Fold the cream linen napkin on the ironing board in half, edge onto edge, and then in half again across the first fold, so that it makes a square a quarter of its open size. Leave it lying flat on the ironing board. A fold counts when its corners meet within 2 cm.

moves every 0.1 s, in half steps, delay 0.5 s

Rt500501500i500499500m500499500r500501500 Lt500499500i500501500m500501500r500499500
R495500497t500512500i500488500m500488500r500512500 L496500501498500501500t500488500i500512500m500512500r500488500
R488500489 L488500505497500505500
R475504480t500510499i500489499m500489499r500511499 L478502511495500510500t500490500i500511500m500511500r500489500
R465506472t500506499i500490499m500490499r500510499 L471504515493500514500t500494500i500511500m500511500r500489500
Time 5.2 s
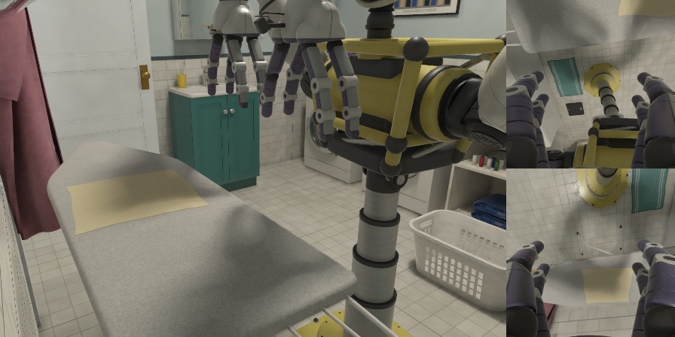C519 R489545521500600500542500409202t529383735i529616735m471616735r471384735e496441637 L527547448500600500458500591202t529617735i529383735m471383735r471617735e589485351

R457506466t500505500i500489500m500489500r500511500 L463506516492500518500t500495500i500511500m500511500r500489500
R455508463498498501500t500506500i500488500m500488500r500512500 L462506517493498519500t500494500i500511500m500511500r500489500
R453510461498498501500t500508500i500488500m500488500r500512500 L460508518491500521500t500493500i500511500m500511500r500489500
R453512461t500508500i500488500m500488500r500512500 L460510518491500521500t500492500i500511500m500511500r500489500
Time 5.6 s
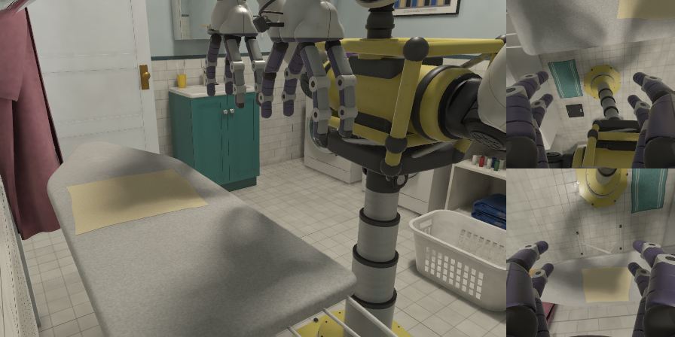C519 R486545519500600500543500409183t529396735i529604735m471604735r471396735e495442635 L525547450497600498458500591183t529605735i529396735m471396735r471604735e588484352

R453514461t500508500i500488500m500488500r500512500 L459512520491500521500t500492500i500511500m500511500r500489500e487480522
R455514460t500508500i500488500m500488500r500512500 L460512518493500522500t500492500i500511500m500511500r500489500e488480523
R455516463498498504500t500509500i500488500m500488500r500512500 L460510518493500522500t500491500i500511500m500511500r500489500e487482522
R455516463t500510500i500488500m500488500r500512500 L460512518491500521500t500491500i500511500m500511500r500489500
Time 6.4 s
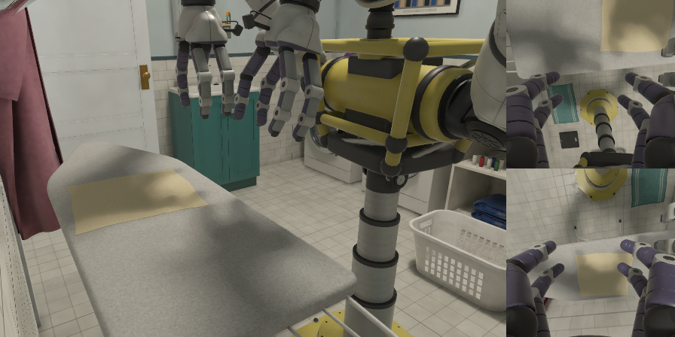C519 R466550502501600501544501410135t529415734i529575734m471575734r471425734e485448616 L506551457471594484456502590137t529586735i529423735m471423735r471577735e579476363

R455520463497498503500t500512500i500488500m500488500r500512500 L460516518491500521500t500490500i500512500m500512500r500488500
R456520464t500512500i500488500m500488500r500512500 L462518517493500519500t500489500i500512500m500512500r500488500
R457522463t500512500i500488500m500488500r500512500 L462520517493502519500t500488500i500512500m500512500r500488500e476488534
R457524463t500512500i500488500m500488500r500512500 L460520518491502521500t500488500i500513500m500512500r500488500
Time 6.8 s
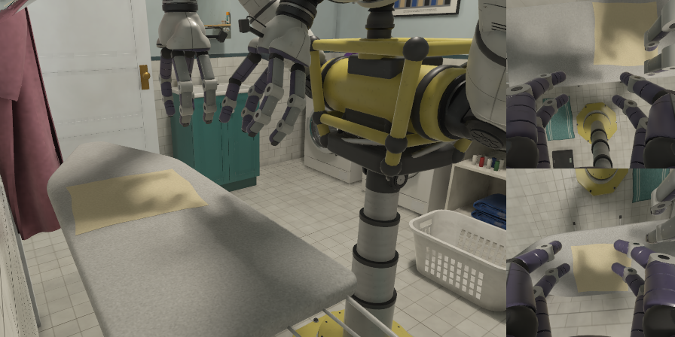C519 R456554494501600501544500410107t529428734i529560734m471560734r471440734e480452607 L497554460459588478455501589111t529574735i529437735m471437735r471563735e574473369

R456524464t500512500i500488500m500488500r500512500 L462518517491500521500t500488500i500513500m500513500r500487500
R456522464t500512500i500488500m500488500r500512500e490520461 L462520517493500519500t500487500i500513500m500513500r500487500
R457524463498498504500t500512500i500495500m500495500r500505500e492520460 L463522516492502518500t500487500i500512500m500512500r500488500
R456524464t500512500i500495500m500495500r500505500e489524462 L463522516492502518500t500487500i500506500m500506500r500494500
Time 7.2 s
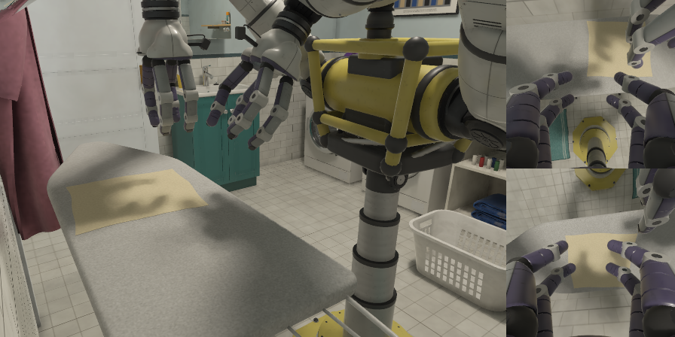C519 R447558486501600501545500411078t529442734i529546735m471546735r471454735e475457598 L488558464447580472454501589083t529560735i529451735m471451735r471549735e567470377

R456526464t500512500i500496500m500496500r500504500e487528461 L463522519493502519500t500487500i500504500m500505500r500496500
R456526464497500503500t500502500i500495499m500495499r500505499e489528462 L462524517493500519500t500496498i500506498m500506498r500494498
R459526464t500511497i500480494m500480494r500520494 L462524517492500518500t500488495i500520493m500520493r500480493
R459528464t500504499i500494498m500494498r500506498 L462524517492500518500t500495499i500506498m500506498r500494498
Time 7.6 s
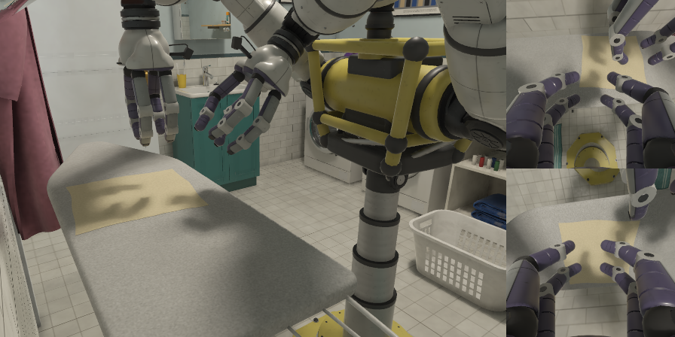C519 R438563479501600501545500411052t529456734i529533735m471533735r471467735e472462591 L480561467438572467454501589055t529546735i529465735m471465735r471535735e562469384

R457528463t500515496i500483494m500483494r500517494 L462526517490502519500t500485496i500516494m500516494r500484494
R457528463498498504500t500498502i500511504m500511504r500489504 L462526517490502519500t500502503i500489504m500489504r500511504
R457528466 L463526516492500518500i500489504m500489504r500511504
R457530466 L462526517492500518500
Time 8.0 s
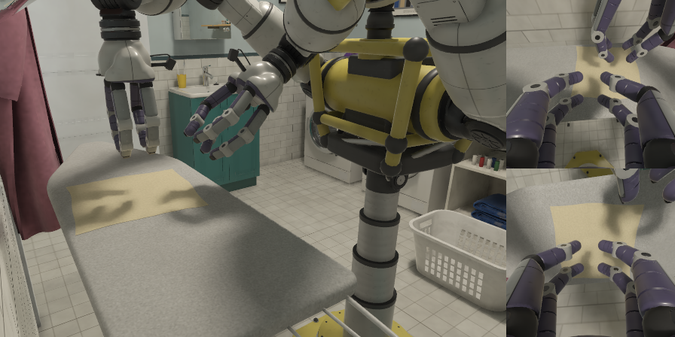C519 R428569470501600501546500411032t529468734i529525733m471525733r471475733e469471579 L470566471429559462453501588030t529532733i529476733m471476733r471524733e551469397

R460530466i500505501m500505501r500495501 L465526514493500517500
R461528467 L465526514493502517500
R468522472 L471520512493502514500e474514546
R476516478 L479516510495502510500
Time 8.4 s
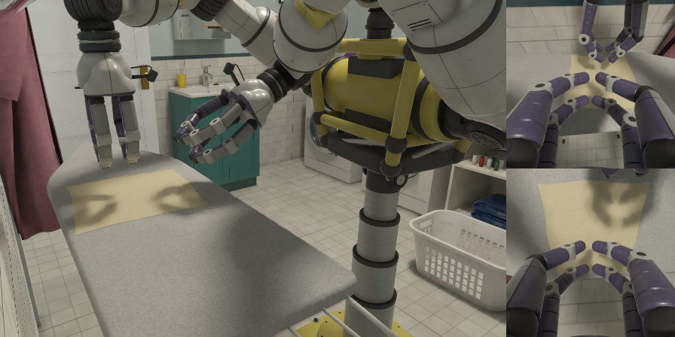C519 R418575462501600501547500412025t529473734i529524733m471524733r471476733e466480569 L461571474422547458453501588024t529527734i529477733m471477733r471523733e541472409

R488510489 L490508506498500507500
R495504497 L497504500500500503500
hold
R500498500498498501500 L500500500
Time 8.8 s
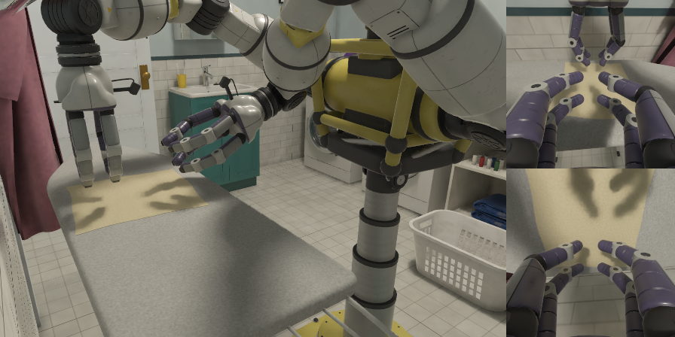C519 R410580456501600501547500412032t529471735i529529735m471529735r471471735e465490559 L453576477418535455452500588031t529529735i529472735m471472735r471528735e534476420

hold
R500500500500500500500
R504510502 L503510500
R511526504 L507528502
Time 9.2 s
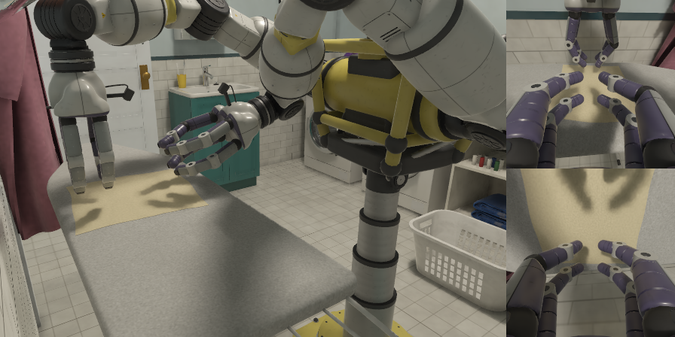C519 R408582454500600500547500412032t529471735i529529735m471529735r471471735e465492557 L452577478417532455452500588031t529529735i529472735m471472735r471528735e532477423

R511536504e483514517 L508538503
R507536505e480520517 L506536500
R504528502e487516509 L503530500
R502520499 L503522500
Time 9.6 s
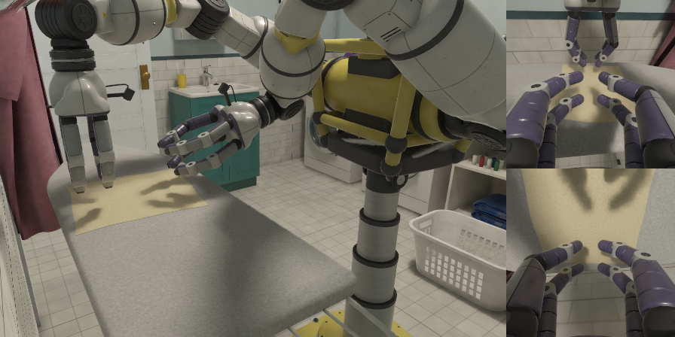C519 R409582454500600500547500412032t529471735i529529735m471529735r471471735e465491558 L452577478417533455453500588031t529529735i529472735m471472735r471528735e532478423

R500512500 L501514502
R500508500 L500510500
R500504500
R500502500
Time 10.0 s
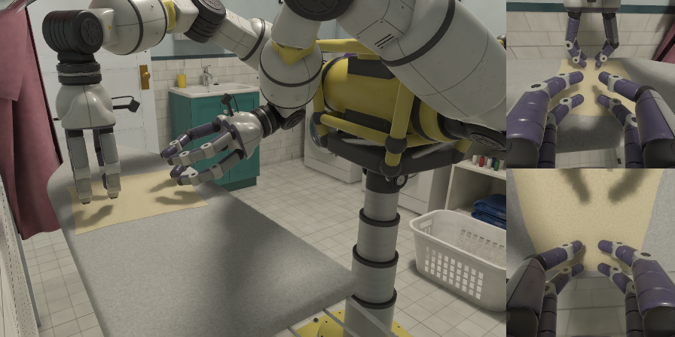C519 R411590455500600500547500412032t529471735i529529735m471529735r471471735e462494561 L453585478417532455453500588031t529529735i529472735m471472735r471528735e529482425

hold
L500502500m500499500
hold
hold
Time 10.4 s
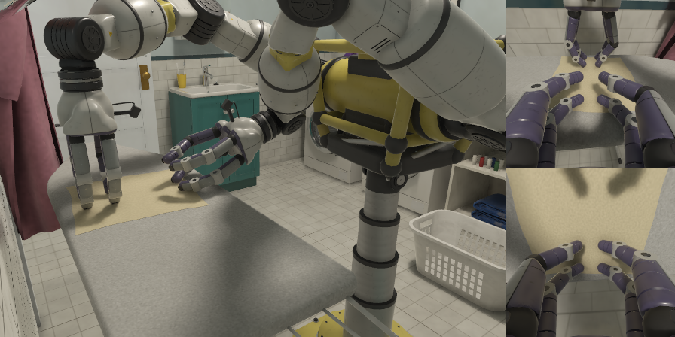C519 R411592455500600500547500412032t529471735i529529735m471529735r471471735e461495561 L454587478417532455453500588031t529529735i529472735m471472735r471529735e527484426

R500504500 L500502500
L500504500
R500506500
hold
Lm500499500
hold
Rt500505500i500495500m500495500r500505500 Lt500495500i500505500m500504500r500495500
hold
Rt500505500r500505500 Lt500495500i500505500m500505500r500495500
Rt500505500i500495500m500495500r500505500 Lt500495500i500505500m500506500r500494500
Rt500505500i500495500m500495500r500505500 Lt500495500i500505500m500506500r500494500
Rt500506500i500495500m500495500r500505500 Lt500495500i500505500m500506500r500493500
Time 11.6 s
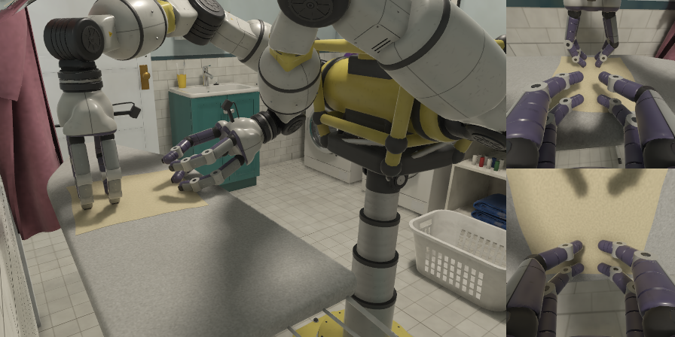C519 R411592455500600500547500412032t529471735i529529734m471529734r471471734e461495561 L454587478417532455453500588031t529529735i529472735m471472734r471529735e527484426

Rt500506500i500495500m500495500r500505500 Lt500495500i500505500m500507499r500493499
R500508500t500506500i500495500m500495500r500505500 Lt500495500i500505500m500507499r500492499
Rt500501500i500495500m500495500r500505500 Lt500495500i500505500m500507499r500492499
Ri500495500m500495500r500505500 Lt500495500i500505500m500506500r500493499
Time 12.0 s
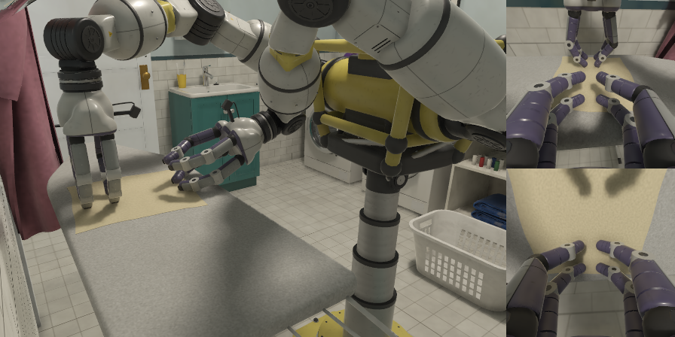C519 R411592455500600500548500412021t529476735i529523735m471523735r471478735e461495560 L454587478417532455453500588018t529522735i529478735m471475735r471525735e527484426

R500506497i500495500m500495500r500505500 Lt500495500i500505500m500506500r500493499
Ri500495500m500494500r500505500 Lt500495500i500506500m500506500r500493500
Ri500495500m500494500r500505500 Lt500495500i500506500m500507500r500494500
R500508500i500495500m500498500r500506500 Lt500494499i500507499m500507499r500493499
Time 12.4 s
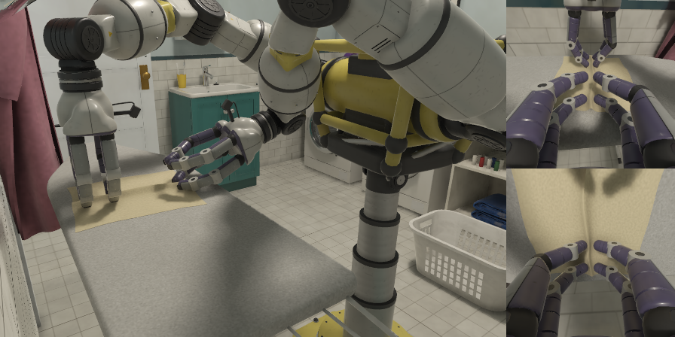C519 R411592455500600500548500412010t529482735i529517735m471518735r471484735e461495560 L454587478417532455453500588005t529515735i529484735m471481735r471518735e527484426

Ri500494499m500499499r500507499 Lm500508499r500493499
R498508501t500506498i500493497m500490496r500509496 Lt500493497i500510496m500510496r500491496
Rt500518493i500478489m500473488r500525488 Lt500484492i500523489m500523489r500477489
R500506500t500528487i500464479m500458478r500538478 Lt500474487i500538480m500538480r500463480
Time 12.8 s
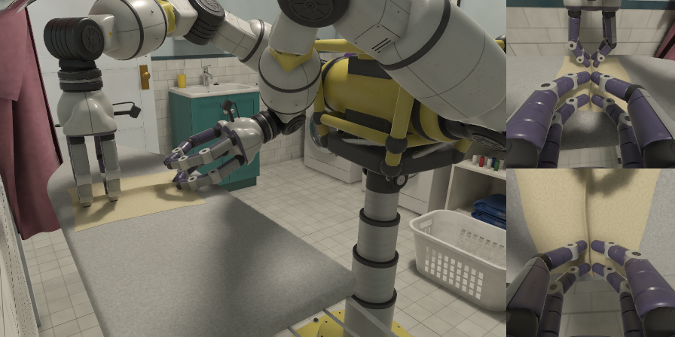C519 R411592455500600500548500412005t529481735i529512735m471514735r471488735e461495561 L454587478417532455452500588000t529511735i529488736m471486736r471513736e527484426

Rt500531485i500459475m500453474r500543474 Lt500467482i500547472m500547472r500453472
R500506500t500531484 Lt500468482
R500508500
hold
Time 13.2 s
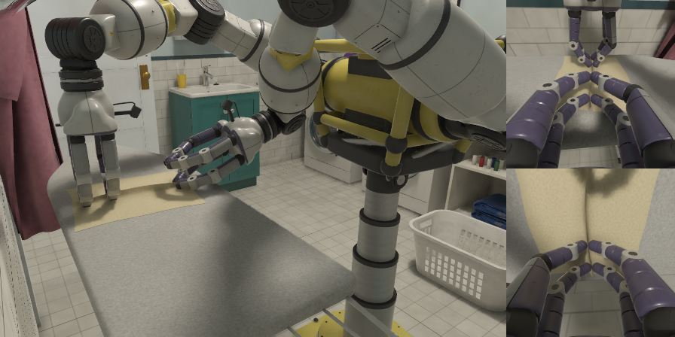C519 R411592455500600500547500412000t529482735i529508734m471515735r471490735e461495561 L454587478417532455453500588000t529509736i529489736m471487737r471512736e527484426

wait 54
R502504499 L499500498
R502492499 L499488498
R503476500502500499500 L498470501
R505456512503498500500 L503450516
R509442526504498502500 L508442530500498500500
R512442542505498503500 L509444547503496500500
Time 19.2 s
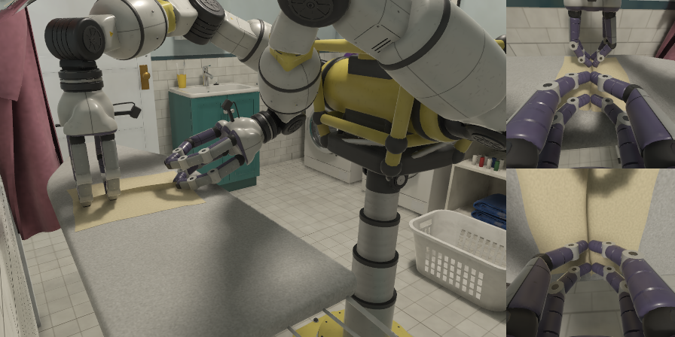C519 R411592455500600500547500412000t529483735i529507734m471514735r471490735e461495561 L454587478417532455453500588000t529508735i529489736m471488736r471511736e527484425

R516450552508496503500 L511450559504496502500e515458561
R517456557508496503500 L512456566503496503500e522444587
R520456560510496502500 L516456571501496504500e515462579
R520458560510496502500 L516458568503496503500e507482560
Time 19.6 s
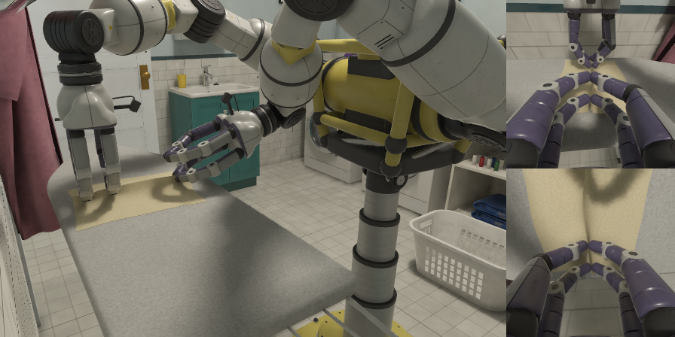C519 R411585457499600501548501412000t529483735i529507734m471514735r471490735e463490563 L454579480417533455453500588000t529508735i529489736m471488736r471511736e531479425

R518460558510496502500 L514460565504496502500e501494547
R518456558510496502500 L512456563504496502500e484518527
R516454552510496502500 L513454560e466546513
R510458539508498501500 L507458544501498502500e467546505
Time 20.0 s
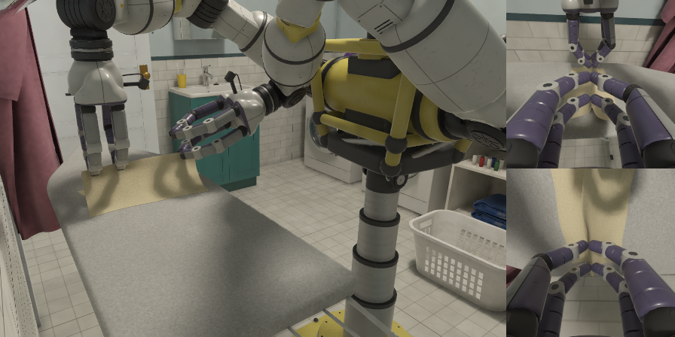C519 R415574468495600506550507414000t529483735i529507734m471514735r471490735e465479573 L457568493418533453450497586000t529508735i529489736m471488736r471511736e534470440

R508464528507498499500 L504464529501498504500e485522510
R506470516 L503470519e499502511
R504480507 L502478509
R498490501 L498490501
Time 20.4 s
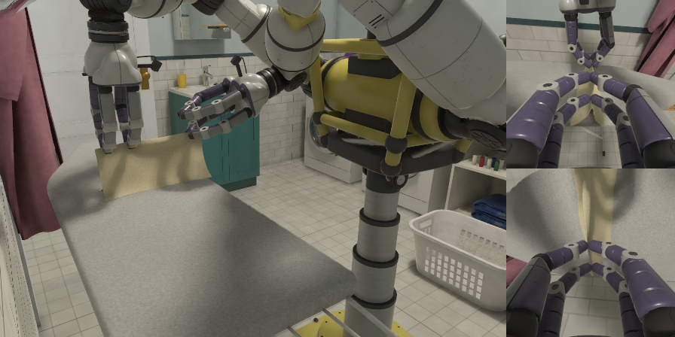C519 R419565481492599511553514416000t529483735i529507734m471514735r471490735e468470582 L460559507419534452447494585000t529508735i529489736m471488736r471511736e531474446

hold
hold
hold
R500500500501500502500
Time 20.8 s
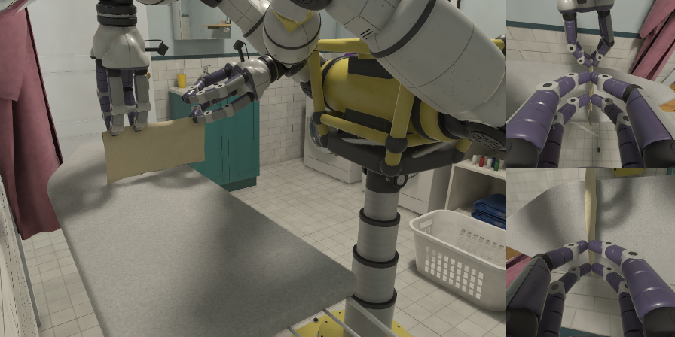C519 R420558487491599514554517417000t529483735i529507734m471514735r471490735e470467585 L461552513420534451446493584000t529508735i529489736m471488736r471511736e529476447

hold
hold
hold
R503508495501500502500 L503510495e490514498
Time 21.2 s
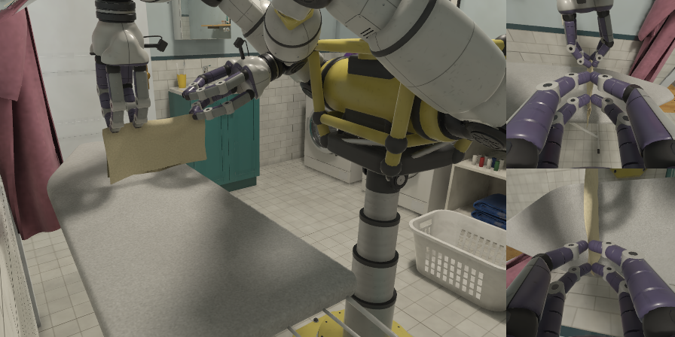C519 R420556487491599514554517417000t529483735i529507734m471514735r471490735e470467584 L461551513419533451446493584000t529508735i529489736m471488736r471511736e530475447

R508518488503500503500 L509520489500498503500e485522495
R516530476504500502500 L516530478e497504497
R522534465504500502500 L522536468e517476498
R529530457504500505500 L527532458501500502500e535448501
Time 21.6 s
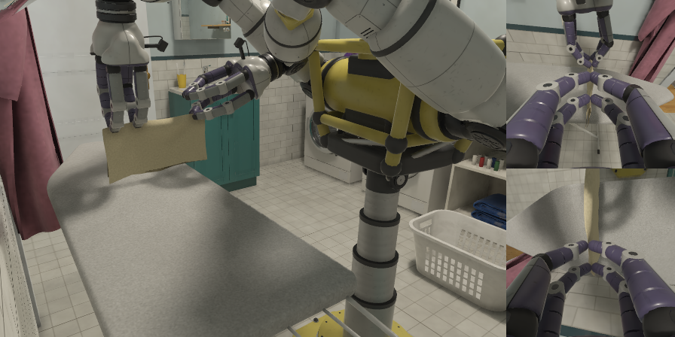C519 R420556487491598515554518418000t529483735i529507734m471514735r471490735e470466584 L461551513419533451446493584000t529508735i529489736m471488736r471511736e530475447

R534528450504500505500 L530526453e548434504
R534526447505500503500 L534522450503498497500e556428507
R532526449505500503500 L534524450505498496500e559432510
R532528449504500505500 L532526451e549446508
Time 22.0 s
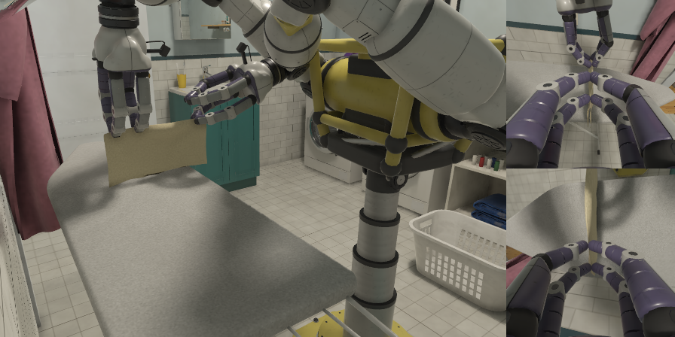C519 R422561483490598517553520418000t529483735i529507734m471514735r471490735e471468578 L463555510419531451446492584000t529508735i529489736m471488736r471511736e530476446

R532530451504500505500 L530528455503498497500e523478493
R529538454504498505500 L527536458e500502482
R527544455504498505500r500544474 L526542457e490512482
R527544461504500505500 L524544461502498499500e484516490
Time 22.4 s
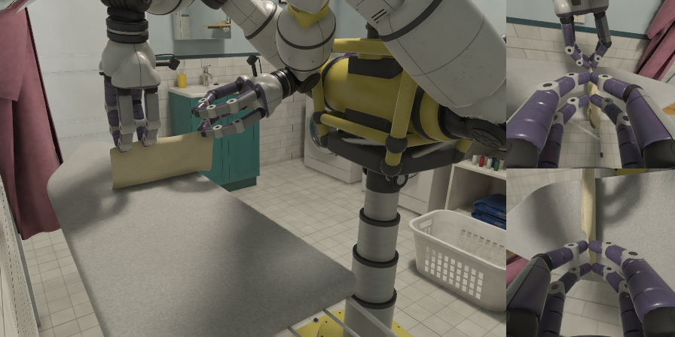C519 R429567473488597521553524418000t529483735i529507734m471514735r471490735e475471565 L470561500418530451447490584000t529508735i529489736m471488736r471511736e541461449

R525546465504500505500e505534456 L524546466503498500500e480518496
R521550466504500505500e494544463 L521550469
R519550467505500503500e500544460 L518548472502498499500
R519538470 L518538474
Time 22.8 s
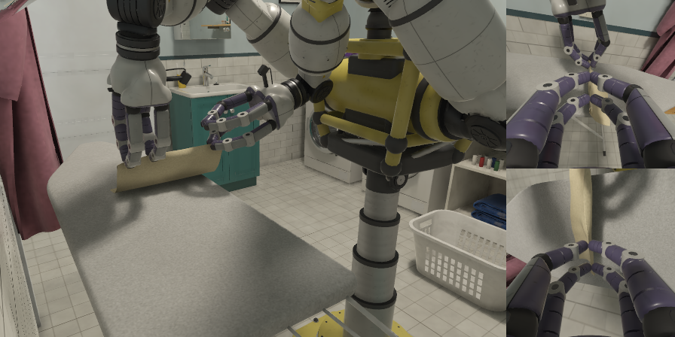C519 R436574462485596525552529420000t529483735i529507734m471514735r471490735e479476553 L477569490418531452447488584000t529508735i529489736m471488736r471511736e543459447

R519526473501498502500 L516528476502498499500
R513518481 L513520481
R510512487t500530485i500460476m500455475r500543474e495514497 L508512485t500469483i500546473m500546473r500455473
R503506495t500522489i500473484m500467482r500530482 L505504493t500480488i500533481m500533481r500467481
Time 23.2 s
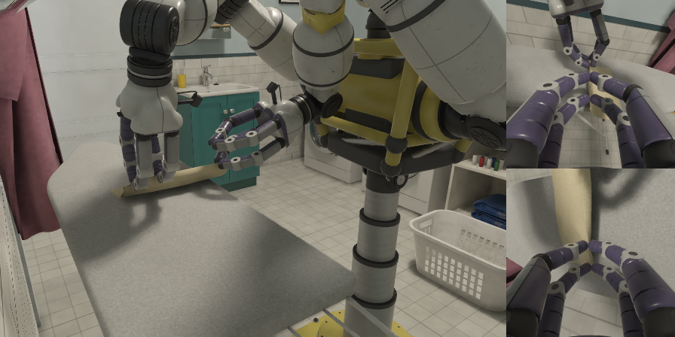C519 R441585455482594529551534421000t529483735i529507734m471514735r471490735e480485543 L481579482417531453447487584000t529508735i529489736m471488736r471511736e539464447

R499502498t500506496i500497495m500491494r500505494 Lt500501496i500507493m500508493r500493493
Rt500494500i500515501m500509499r500487499 Lt500515499i500488498m500490498r500511498
Rt500491500i500518501m500513500r500485500 L500500500500498500500t500515501i500485500m500487500r500514500
Rt500490502i500518503m500515502r500484502 Lm500485502r500516502
